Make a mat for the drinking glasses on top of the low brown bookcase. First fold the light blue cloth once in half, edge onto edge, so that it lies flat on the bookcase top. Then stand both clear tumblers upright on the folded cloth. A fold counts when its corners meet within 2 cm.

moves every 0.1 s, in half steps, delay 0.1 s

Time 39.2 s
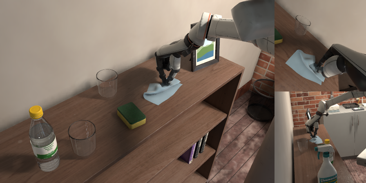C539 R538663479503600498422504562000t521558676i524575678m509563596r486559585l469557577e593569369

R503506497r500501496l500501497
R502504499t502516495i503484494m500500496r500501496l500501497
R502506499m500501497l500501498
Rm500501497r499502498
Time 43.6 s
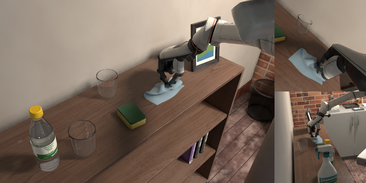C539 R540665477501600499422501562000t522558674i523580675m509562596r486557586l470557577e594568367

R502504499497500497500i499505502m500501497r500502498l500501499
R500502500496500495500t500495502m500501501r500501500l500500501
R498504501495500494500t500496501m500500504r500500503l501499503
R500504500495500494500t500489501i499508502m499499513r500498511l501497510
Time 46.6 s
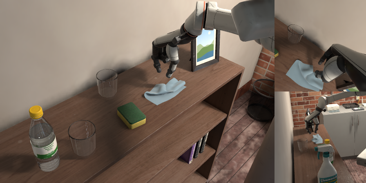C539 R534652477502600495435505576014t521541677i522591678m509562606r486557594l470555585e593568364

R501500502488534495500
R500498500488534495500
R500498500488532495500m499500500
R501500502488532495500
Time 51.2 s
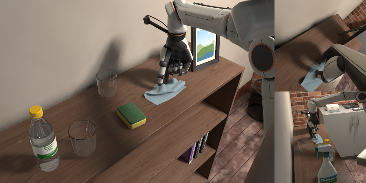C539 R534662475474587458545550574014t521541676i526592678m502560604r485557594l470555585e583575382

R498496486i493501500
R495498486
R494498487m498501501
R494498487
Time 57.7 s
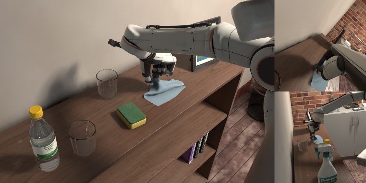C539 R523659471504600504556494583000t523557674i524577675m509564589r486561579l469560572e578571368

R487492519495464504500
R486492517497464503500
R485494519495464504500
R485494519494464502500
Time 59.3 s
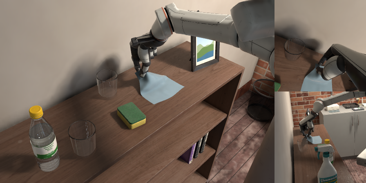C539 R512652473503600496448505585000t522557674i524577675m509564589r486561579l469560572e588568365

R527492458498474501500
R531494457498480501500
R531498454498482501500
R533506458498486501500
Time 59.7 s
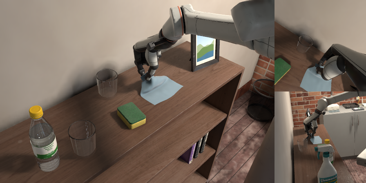C539 R517651464503600497434504575000t522557674i524577675m509564589r486561579l469560572e593567357

R532512464497490500500
R532518467499494498500
R530522468499496498500
R527524473
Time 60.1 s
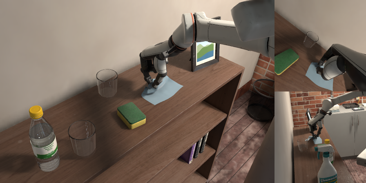C539 R524655457504600497430504571000t522557674i524577675m509564589r486561579l469560572e598566351

R521524479497498500500
R517526483
R515528487
R512528489
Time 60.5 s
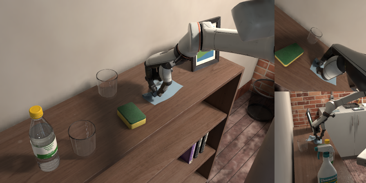C539 R527661453504600497429505570000t522557674i524577675m509564589r486561579l469560572e599566348

R511522491
R506512495
hold
R503498500
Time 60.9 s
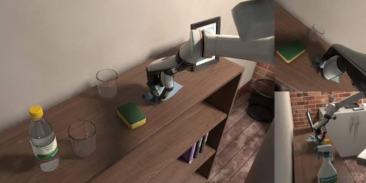C539 R528664452504600496429505571000t522557674i524577675m509564589r486561579l469560572e599566348

hold
R502496499
R495490504
R488484511
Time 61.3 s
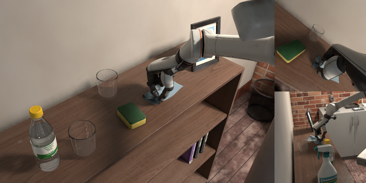C539 R528663452504600496429505571000t522557674i524577675m509564589r486561579l469560572e599566348

R483480514
R479476516
R475474520
R473476521
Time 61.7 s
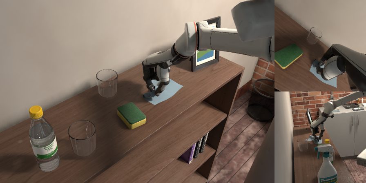C539 R523658456504600496429506571000t522557674i524577675m509564589r486561579l469560572e597566352

R473478524501498502500
R474478522
R476480518
R482484513
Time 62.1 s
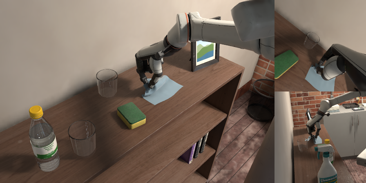C539 R517654461504600496429505570000t522557674i524577675m509564589r486561579l469560572e594567357

R492490507
hold
hold
hold
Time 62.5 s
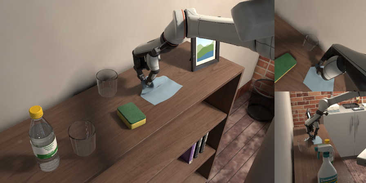C539 R516653462504600496429505570000t522557674i524577675m509564589r486561579l469560572e593567358

hold
hold
hold
hold
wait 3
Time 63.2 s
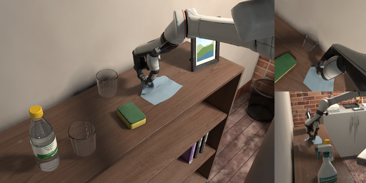C539 R516653462503600497429505570000t522557674i524577675m509564589r486561579l469560572e593567358

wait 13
R498506501
R495512504
R494518505
R495520504
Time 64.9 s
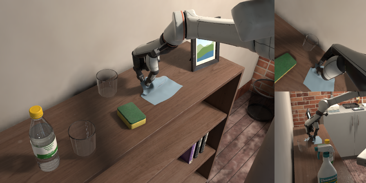C539 R515655463504600497429505570000t522557674i524577675m509564589r486561579l469560572e592567359

R503522497500502500500
R509522489
R512516487
R512512489
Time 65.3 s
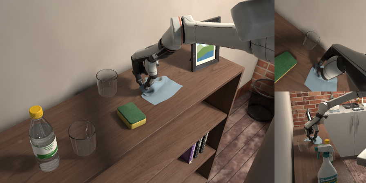C539 R515660462504600496429505570000t522557674i524577675m509564589r486561579l469560572e592567359

hold
R504500499
hold
hold
hold
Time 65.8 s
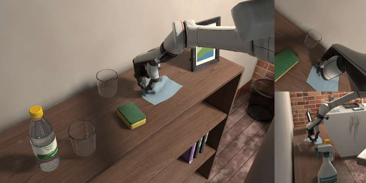C539 R516661461504600496429505571000t522557674i524577675m509564589r486561579l469560572e592567359

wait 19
R497492503
R492484507
R488478511
R485476513500498500500
R485474516
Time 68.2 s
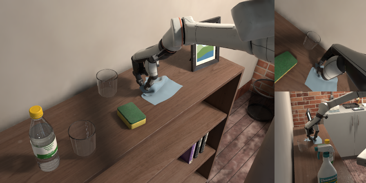C539 R515659463504600496429505571000t522557674i524577675m509564589r486561579l469560572e592567360

R486474515
R488478511
R491482508
hold
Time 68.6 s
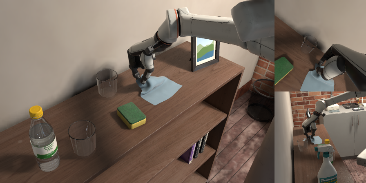C539 R511653467504600496429505570000t522557674i524577675m509564589r486561579l469560572e589568364

R500494500
R502498499
hold
hold
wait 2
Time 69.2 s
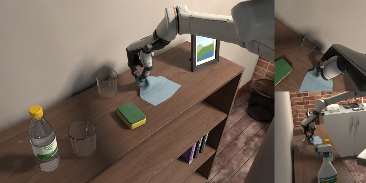C539 R510653467504600497429505570000t522557674i524577675m509564589r486561579l469560572e589568364

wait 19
R503500500495500504500
R503502503489502509500
R504502505485502513500
R504504505483502517500
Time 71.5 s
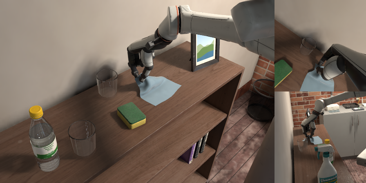C539 R510653467498599490429506570000t522557674i524577675m509564589r486561579l469560572e589569366

R504504505482502519500
R504504505480502520500
R502506506480502520500
R504506505482502519500
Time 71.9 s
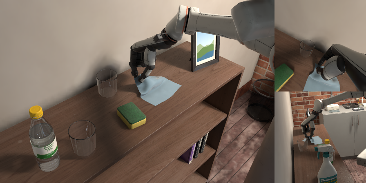C539 R509654468484596476429505570000t522557674i524577675m509564589r486561579l469560572e588570371

R504504505485500516500
R504502502488500513500
R503500500
hold
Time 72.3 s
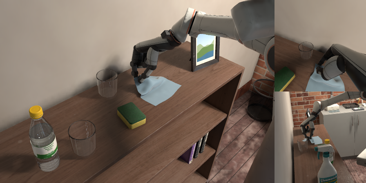C539 R509655468475591468429505570000t522557674i524577675m509564589r486561579l469560572e588571376

hold
hold
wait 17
R495502504
R489504509
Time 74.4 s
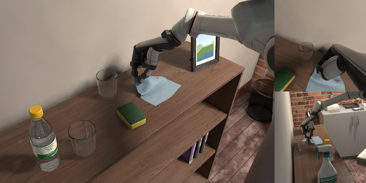C539 R509655469475591468429505570000t522557674i524577675m509564589r486561579l469560572e588571376

R485508513
R485510513498502501500
R484514512
R488516511
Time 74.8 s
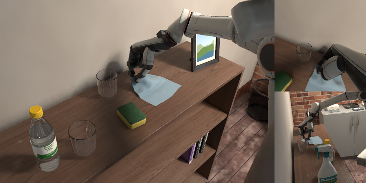C539 R505658472475591467429506570000t522557674i524577675m509564589r486561579l469560572e586573381

R491514508
R495512507
R497506503
hold
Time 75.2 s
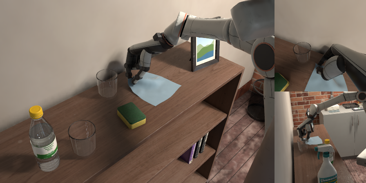C539 R503661474475591467429506570000t522557674i524577675m509564589r486561579l469560572e584574383

hold
hold
hold
R508496493507498505500
R512494489514498509500
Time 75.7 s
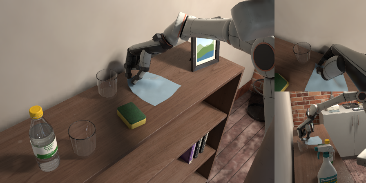C539 R503661474474591469429503570000t522557674i524577675m509564589r486561579l469560572e585574382

R517490483517500514500
R521490479520498517500
R523490477523498517500
R524494476522500516500
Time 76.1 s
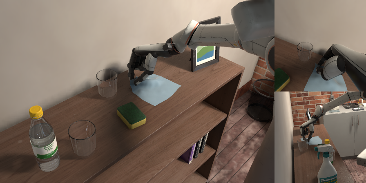C539 R506659471463591483429484568000t522557674i524577675m509564589r486561579l469560572e590570372

R524498476516500512500
R524502476511500509500
R526504478509500508500
R527504476508500506500
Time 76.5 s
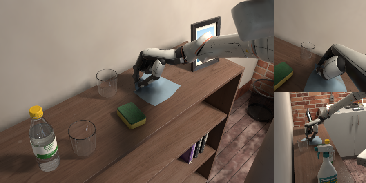C539 R510659467457590492431472566000t522557674i524577675m509564589r486561579l469560572e593568366

R523504477508500506500
R517504483507500505500
R511502491
hold
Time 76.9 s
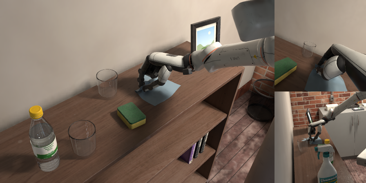C539 R514660463453588498432465565000t522557674i524577675m509564589r486561579l469560572e595567360

hold
hold
hold
hold
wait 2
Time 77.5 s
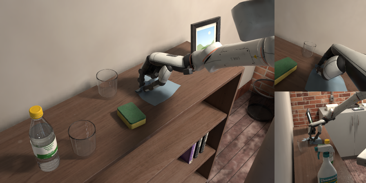C539 R514661463454589498432466565000t522557674i524577675m509564589r486561579l469560572e595567360

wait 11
R508500491
R517502483502500499500
R521504479
R521504479503502497500
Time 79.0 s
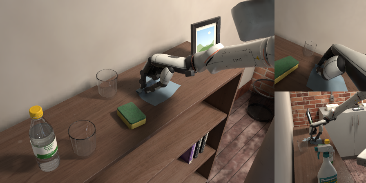C539 R517661460454589498432466565000t522557674i524577675m509564589r486561579l469560572e596567357

R521504479
R521504479502500496500
R520504480502500493500
R520504480502502493500
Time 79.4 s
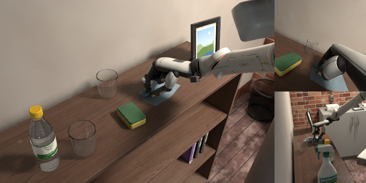C539 R521663456457590501432467565000t522557674i524577675m509564589r486561579l469560572e598566351

R517502483500502494500
R515504484500502494500
hold
hold
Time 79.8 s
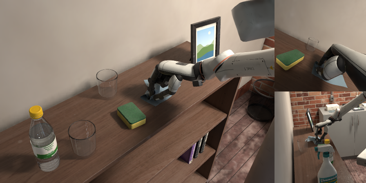C539 R524663453460592502432468566000t522557674i524577675m509564589r486561579l469560572e599566347

R503498500
hold
R502498499
hold
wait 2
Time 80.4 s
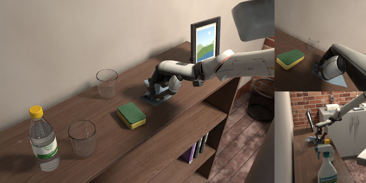C539 R524663453460592502431469566000t522557674i524577675m509564589r486561579l469560572e599566347

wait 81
R500496500495500488500t501505499i501495499m500500501r499500501l500500501
R499494498492500478500t500496501i499503501m500501504r499500504l501498505
R496490501490502474500t500486502i498514502m500498508r500497511l502496510
R496490501492502473500t499481503i497518503m500498513r500498508l501498506
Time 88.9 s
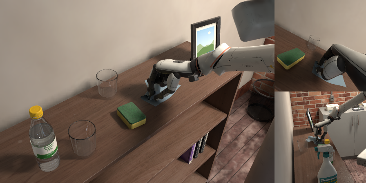C539 R524663453470595498429479567000t522555674i524578676m509564591r485560582l469558575e599566347

R494488502493502471500m500499507l500499503
R496484501496502474500m500500503r500500503l500500502
R498474501501500480500t500498500m499500503
R500466503504496486500m499499505r500500503l500500502
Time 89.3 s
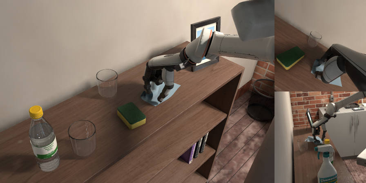C539 R524660453490599494427497569020t521538677i521595678m509562601r486558591l469556582e599566348

R498462510506494489500r500500502l500500502
R497466521506490489500m500500502r500499502
R495478539503486492500
R496492559502486496500r500499501l501499501
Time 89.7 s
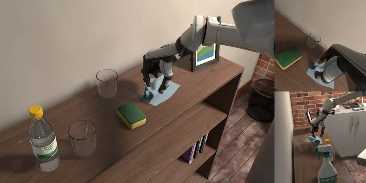C539 R524653458499600497422501563019t521538677i521596679m509562605r486557593l469556584e597566352

R497500566502486499500
R497500566503484500500
R497500566503484500500
R497502564503486500500i500499499
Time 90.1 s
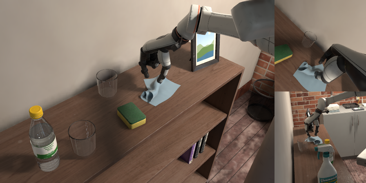C539 R523653471500600498416501554019t521538677i521596679m509562605r486557594l470555584e593568363

R498500549503488500500
R499498535503492500500
R502498517m499500500
hold
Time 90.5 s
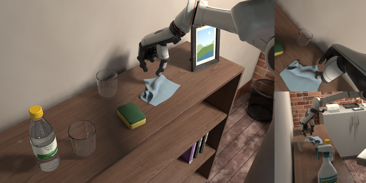C539 R522653482501600499412502548019t521538677i522595678m509562605r486557594l470555584e589571375

Ri501500500
hold
R502498499t500503500i500499500
R497500503496502493500t500504500i500497500
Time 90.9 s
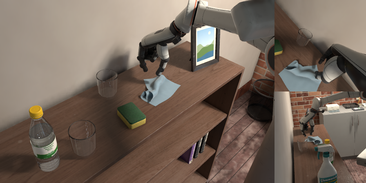C539 R522654482501600499412501548018t521538677i523594678m508562605r486557594l470555584e589571376

R494504505490506482500
R491508508486508475500i500497500
R489510509485510471500t500503499r500500499
R488514511485510471500t500499500i500500501r500500501
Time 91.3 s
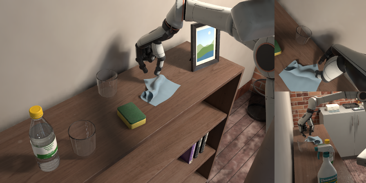C539 R521655483514599491416517551014t521542677i523592678m508562605r486557594l470555584e585574381

R489518509485508473500t500502500i500499500m499500500r500501500
R494522505490506482500t500508499i501493498m499500497r500501497l500501497
R498522501495502491500t500499500i500499499m499500501r499500500l500501500
R502512499499500496500i500501500m499500501r500499501
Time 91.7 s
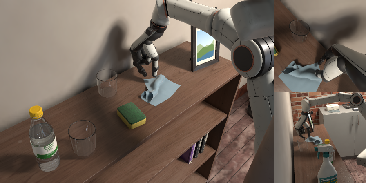C539 R520660485529593480423536553007t521547676i524588677m507561603r486558592l469556583e577581392

Ri500503501l501500502
hold
Ri501500500
hold
R506502498m499500500
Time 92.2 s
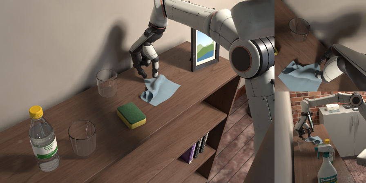C539 R520661485530593480424537553013t521542676i525590678m507562605r486557594l470556585e576582393

R509504498497500500500
R509504498
hold
R504502499i499501500
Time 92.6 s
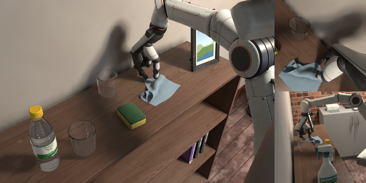C539 R521662485531593478424538553013t521542676i525590678m506562605r486557594l470556585e576582393

R502502499m501500500
R502504499i498501500
hold
R503502497i498500500m501500500
